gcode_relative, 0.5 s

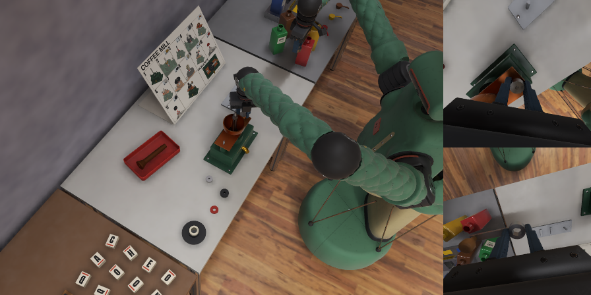R 509 -303 242, 0 0 -100, 38 93 0, 33. L 687 1 140, 0 0 -100, -97 -26 0, 26. Camera 691 897 1384, 4 -51 -86, -99 -15 4

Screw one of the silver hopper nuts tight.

T1 G91 G1 X-0.1 Y0.1 Z0.0 A0.0 B0.0 C0.0 S0.4
T2 G91 G1 X0.0 Y0.3 Z0.0 A0.0 B0.0 C-44.0 S0.1
